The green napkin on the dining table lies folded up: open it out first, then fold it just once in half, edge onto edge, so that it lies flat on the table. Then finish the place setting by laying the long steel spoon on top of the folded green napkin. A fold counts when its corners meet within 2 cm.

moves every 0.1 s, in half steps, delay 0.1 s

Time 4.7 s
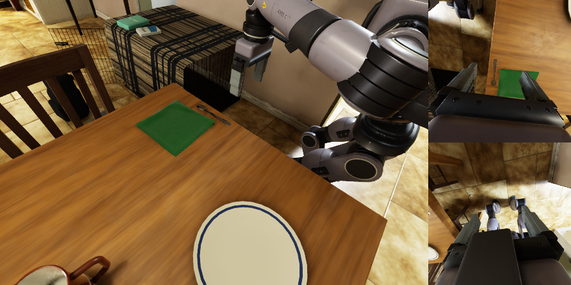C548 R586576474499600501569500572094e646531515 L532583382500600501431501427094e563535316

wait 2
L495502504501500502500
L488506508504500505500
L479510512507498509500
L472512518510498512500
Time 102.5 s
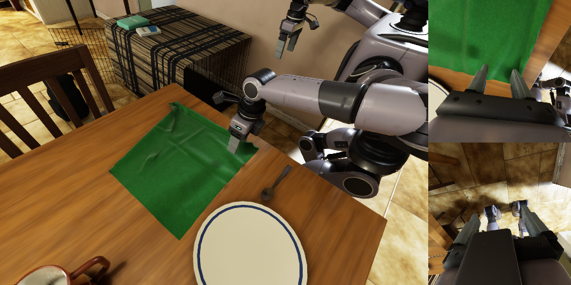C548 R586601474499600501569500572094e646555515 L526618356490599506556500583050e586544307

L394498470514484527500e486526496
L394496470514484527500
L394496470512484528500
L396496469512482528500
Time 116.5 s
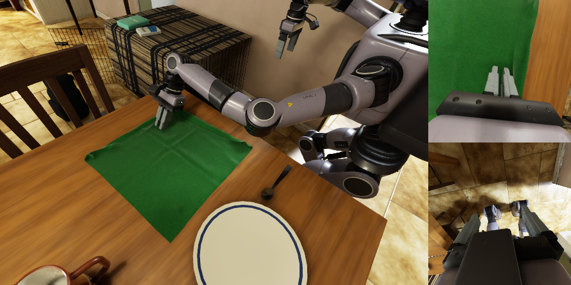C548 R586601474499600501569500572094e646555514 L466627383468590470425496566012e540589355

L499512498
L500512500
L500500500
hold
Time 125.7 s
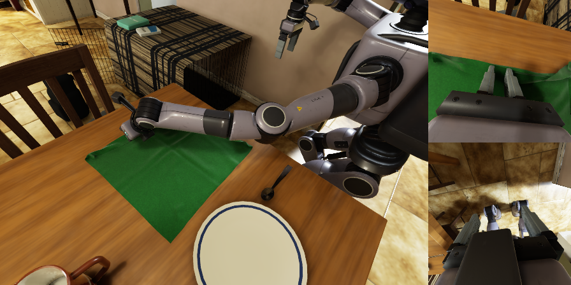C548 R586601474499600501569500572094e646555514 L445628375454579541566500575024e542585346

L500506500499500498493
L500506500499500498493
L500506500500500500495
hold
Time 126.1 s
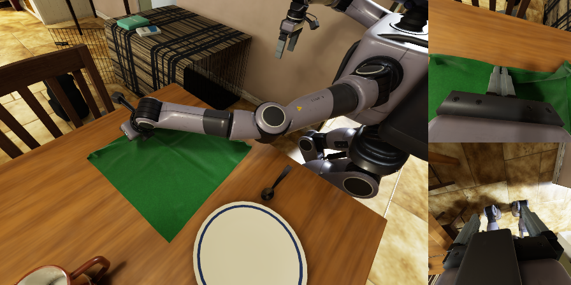C548 R586601474499600501569500572094e646555514 L445628375454579541566499575005e542585346

hold
hold
hold
hold
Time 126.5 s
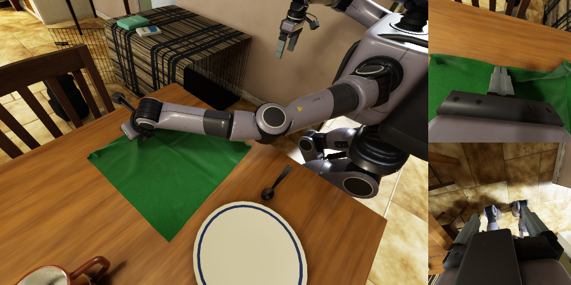C548 R586601474499600501569500572094e646555514 L445628375454578542566499575002e542585346

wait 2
L498494501500498500500
L495482504
L491466507501496504500
L490458509504494505500
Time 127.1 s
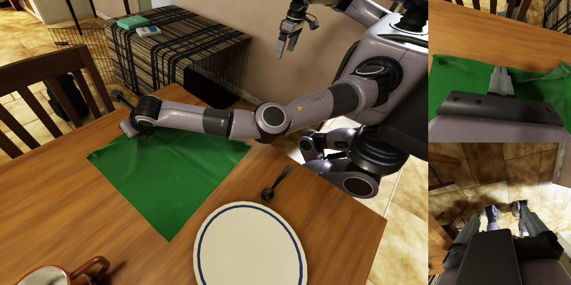C548 R586601474500600501569500572094e646555514 L444625375453578541565500576002e542584346

L490456507504492505500
L490456507503494503500
L491464507503496503500
L493476506501496504500
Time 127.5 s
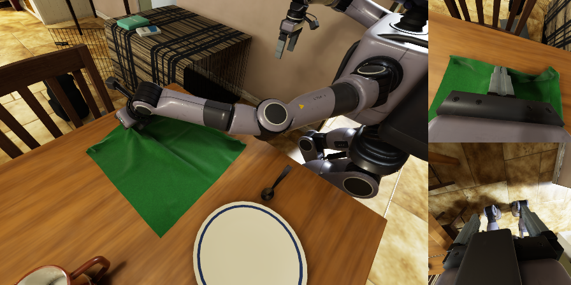C548 R586601474499600501569500572094e646555514 L442616377449576540562500579002e542582345

L495488504501498502500
hold
L500500500
hold
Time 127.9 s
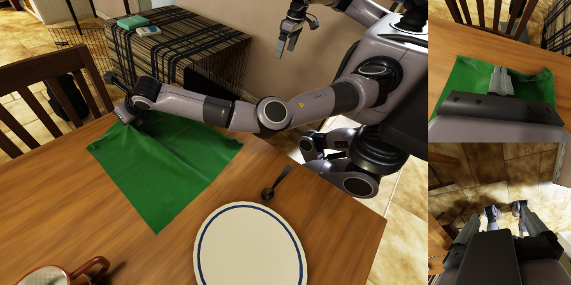C548 R586601474499600501569500572094e646555514 L441614377447575540561500579002e541581346

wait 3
L507508494
L514516490498502499500
L519524486497504497500
L523528487496506495500
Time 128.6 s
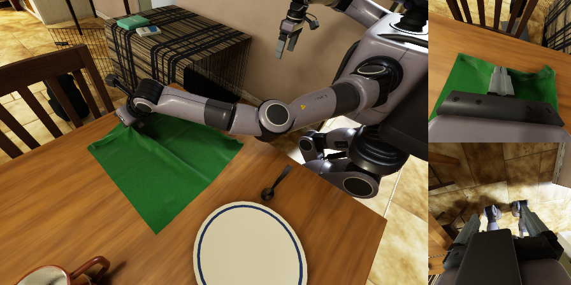C548 R586601474499600501569500572094e646555515 L442615376448575540561501579002e542582344

L521530486496506495500
L517530487
L514528492499504498500
L512526492499504498500
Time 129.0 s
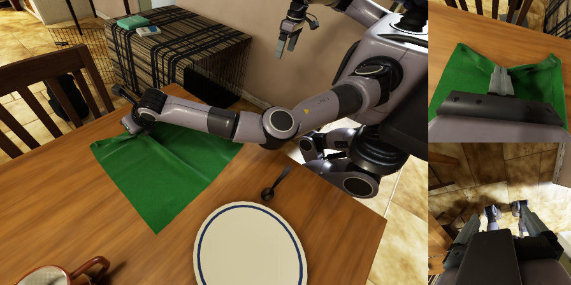C548 R586601474499600501569500572094e646555515 L447622373451578540564500577002e545583339

L509522493499504498500
L507516496499502498540
L504510499498502499540
L502504499498502501540
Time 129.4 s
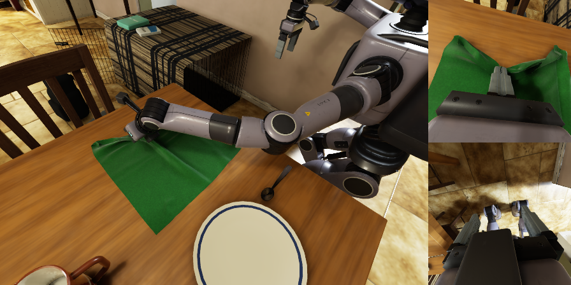C548 R586601474499600501569500572094e646555515 L449626372453578541566500576002e546584337

L500502500500500500540
L500502500500500500540
L499500502500500500516
hold
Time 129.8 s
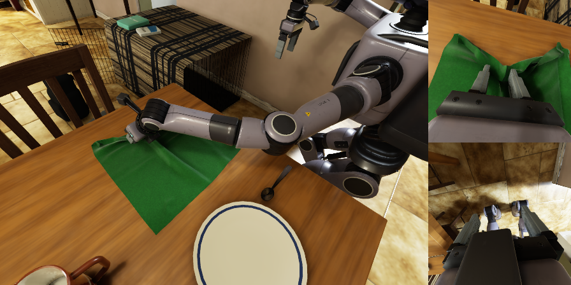C548 R586601474499600501569500572094e646555514 L449627372454579541566500575042e546584337

L500500500
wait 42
L500498500
L500484500
L500470500
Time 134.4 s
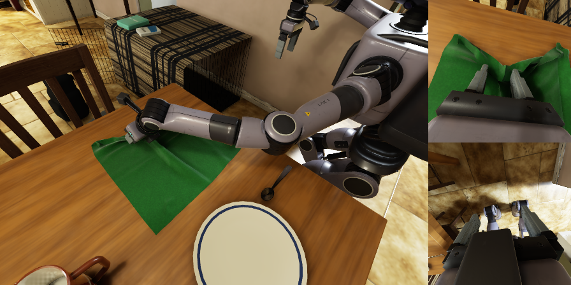C548 R586601474499600501569500572094e646555514 L449627372454579541566500575050e546584337

L500460500
L500458500
L502472499
hold
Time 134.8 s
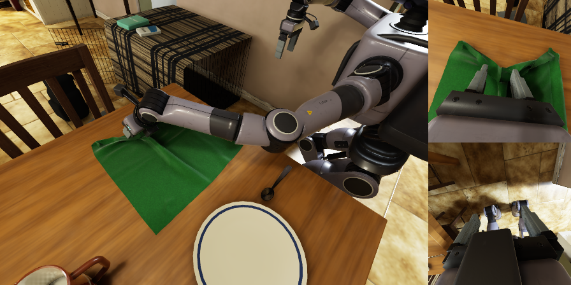C548 R586601474499600501569500572094e646555514 L449619372453579540566500575050e545582337

L500500500
hold
L499500504502500499480
L504498522502498499500
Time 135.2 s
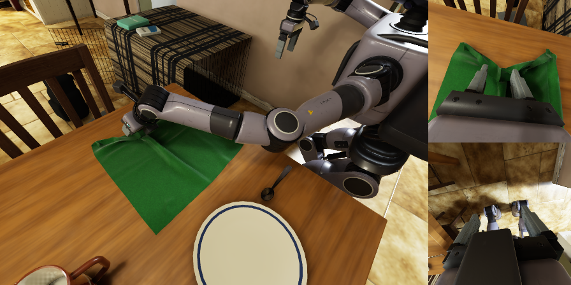C548 R586601474499600501569500572094e646555514 L449618372453579540566500575050e545582337

L511498545500496500500
L515500567500494500500
L517500581500492500500
L519500588499490498500
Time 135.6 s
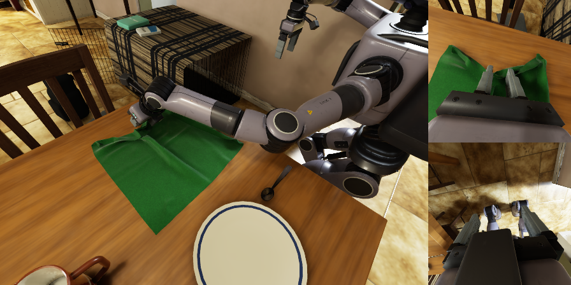C548 R586601474499600501569500572094e646555514 L451618382452579539563500577030e546582337

L519498590502490499500
L519500590502492499500
L518500584500492500500
L516498570500492500500
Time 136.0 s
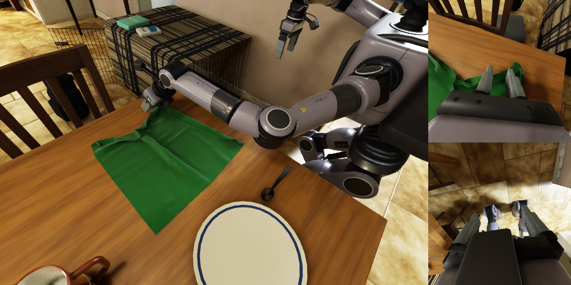C548 R586601474500600501569500572094e646555514 L455617401450579536558499582030e544584341

L512498551
L506500527500498500500
hold
hold
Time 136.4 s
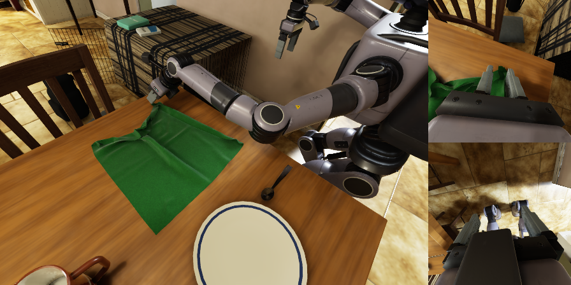C548 R586601474499600501569500572094e646555514 L457617410449579534555500583030e542585346

hold
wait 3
L499500498
hold
hold
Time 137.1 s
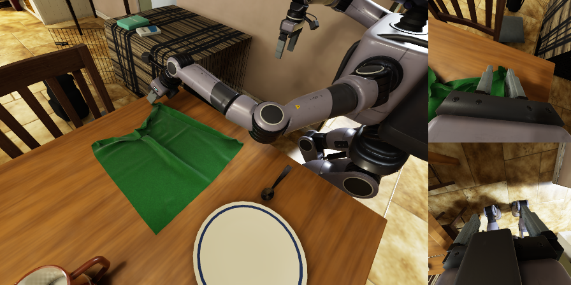C548 R586601474499600501569500572094e646555515 L457617410449579534555500583030e542585347

hold
L493508506496500495506
L489514513492500488500
L483522521489500482500
L482524524488498479500
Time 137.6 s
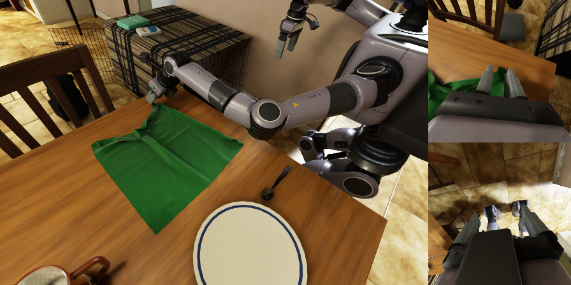C548 R586601474499600501569500572094e646555514 L456619411452582532555500583030e540585351

L487524520489500482500
L493522512493500490500
L495522504
L498522501
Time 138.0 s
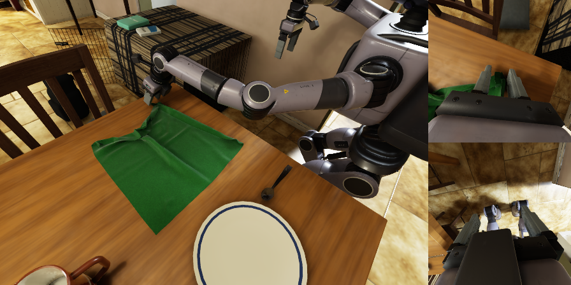C548 R586601474499600501569500572094e646555514 L453623415462589526555499583036e537583367

L500516500
L500512500
hold
hold
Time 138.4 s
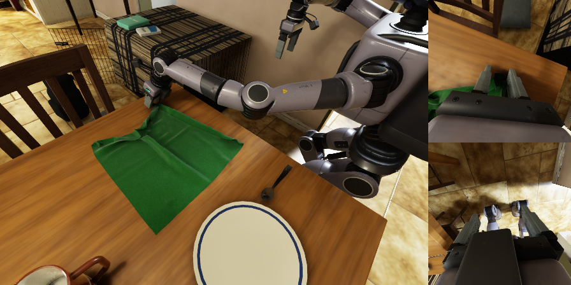C548 R586601474499600501569500572094e646555515 L453627415462589525555499584036e537584367

hold
L500500500500500500464
hold
hold
hold
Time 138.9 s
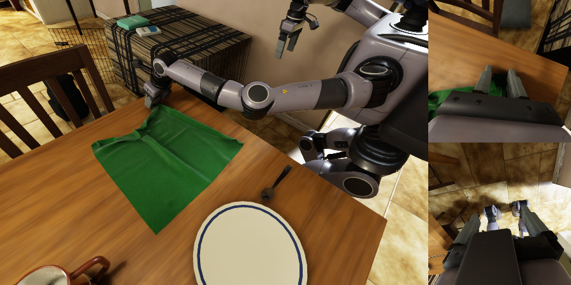C548 R586601474499600501569500572094e646555515 L453627415462589525555499584019e537584367

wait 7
L501500502
hold
hold
hold
L500492506
L500484515501502502500
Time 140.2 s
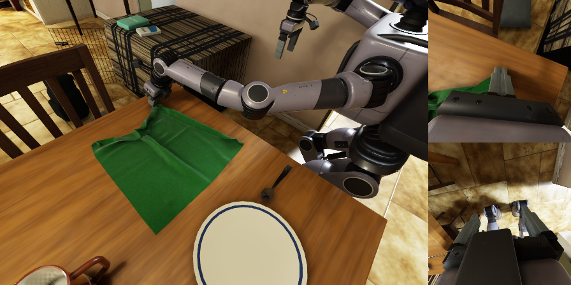C548 R586601474499600501569500572094e646555514 L453627415462589525555499584002e537584367

L502478522501502504500
L503474526501504504500
L502470529501504504500
L502470529503504503500
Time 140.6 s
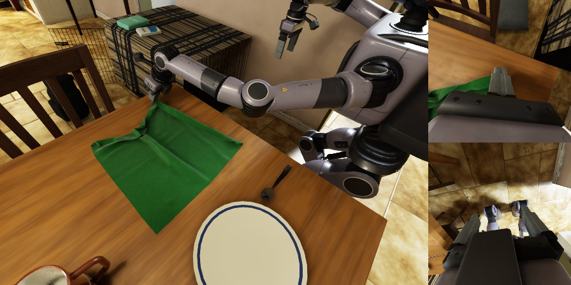C548 R586601474499600501569500572094e646555514 L453623420461588527556500583002e537583369

L502478522503502503500
L503484518501502504500
L501490510
hold
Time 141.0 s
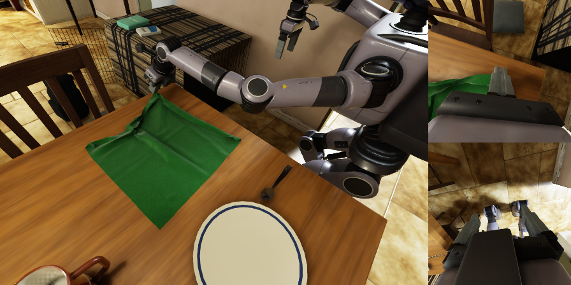C548 R586601474499600501569500572094e646555514 L454618424459587528558500582002e537582371

hold
hold
hold
L510504512502506499500
L520508528502510499500
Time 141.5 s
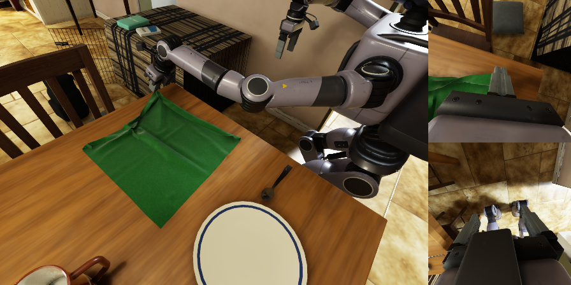C548 R586601474499600501569500572094e646555514 L454617425459587528558501582002e537581371

L530512541500514500500
L537514550500518500500
L542516553500520500500
L540514553502520499500
